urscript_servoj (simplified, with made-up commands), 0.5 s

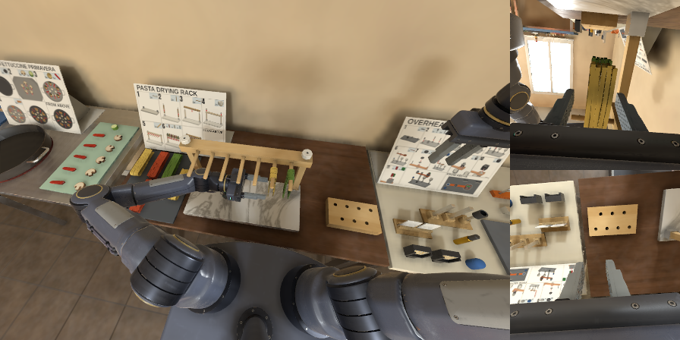R joints 64 7 56 81 -25 92 -9, 386 -399 371, 0 0 -100, 0 100 0, 30. L joints 67 82 60 120 0 35 -114, 357 31 149, 1 -100 0, 100 1 0, 58. Torso joints 531. Base. Camera 42 11 732, 55 9 -83, 16 -99 0
right: servoj([1.1164, 0.1147, 0.9858, 1.4211, -0.4390, 1.6065, -0.1631])
right: rq_move(186)
left: servoj([1.1750, 1.4241, 1.0515, 2.0907, 0.0006, 0.6115, -1.9974])
left: rq_move(121)
set_torso([0.531])
set_base([0.000, 0.000, 0.0000])

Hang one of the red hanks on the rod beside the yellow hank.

left: servoj([1.3429, 1.3118, 1.0564, 2.1360, -0.0038, 0.7505, -1.9834])
left: rq_move(135)
set_base([0.000, 0.000, 0.0002])
